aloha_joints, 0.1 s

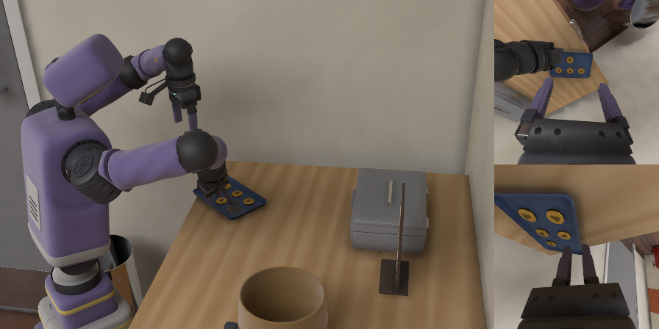R joints -45 132 34 125 98 -26 -36, 353 -102 54, 21 44 -87, -96 -7 -27, 15. L joints 114 2 -66 82 -76 116 -93, 324 -51 247, 0 0 -100, 0 100 0, 68. Torso joints 269. Camera -287 -1362 950, 44 75 -50, 84 -54 -6
[1.993, 0.031, -1.156, 1.429, -1.328, 2.016, -1.628, 1.00, -0.793, 2.299, 0.600, 2.178, 1.704, -0.461, -0.625, 0.22, 0.269]

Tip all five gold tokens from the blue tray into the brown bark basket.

[1.992, 0.031, -1.156, 1.429, -1.328, 2.016, -1.629, 1.00, -0.805, 2.304, 0.596, 2.175, 1.675, -0.440, -0.623, 0.22, 0.269]
